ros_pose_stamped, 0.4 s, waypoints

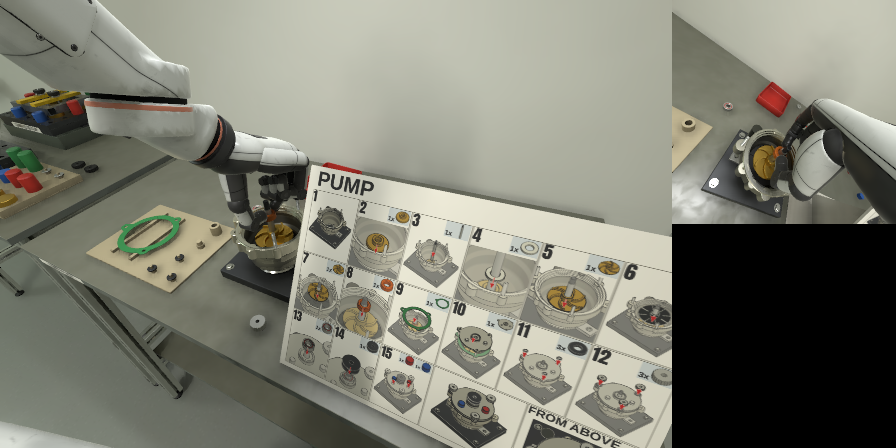R 543 -7 989, 5 -2 -100, 94 -34 6, 7, tips 25 46 155, 25 84 158, 9 64 89, -15 61 80, -31 59 72. Camera 136 -216 1321, 76 17 -63, 18 -98 -5
pose: {position: {x: 0.5430, y: -0.0065, z: 0.9886}, orientation: {x: 0.819, y: 0.574, z: 0.015, w: 0.024}}
gripper: {position: 0.0069}
thumb: {thumb_x: 0.0250, thumb_y: 0.0458, thumb_z: 0.1553}
index: {index_x: 0.0252, index_y: 0.0841, index_z: 0.1576}
middle: {middle_x: 0.0092, middle_y: 0.0638, middle_z: 0.0891}
ring: {ring_x: -0.0146, ring_y: 0.0609, ring_z: 0.0795}
little: {little_x: -0.0309, little_y: 0.0591, little_z: 0.0725}

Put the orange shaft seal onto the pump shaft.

pose: {position: {x: 0.5434, y: -0.0073, z: 0.9790}, orientation: {x: 0.819, y: 0.572, z: 0.016, w: 0.025}}
gripper: {position: 0.0000}
thumb: {thumb_x: 0.0254, thumb_y: 0.0540, thumb_z: 0.1516}
index: {index_x: 0.0263, index_y: 0.0759, index_z: 0.1538}
middle: {middle_x: 0.0093, middle_y: 0.0631, middle_z: 0.0887}
ring: {ring_x: -0.0150, ring_y: 0.0615, ring_z: 0.0791}
little: {little_x: -0.0302, little_y: 0.0590, little_z: 0.0725}
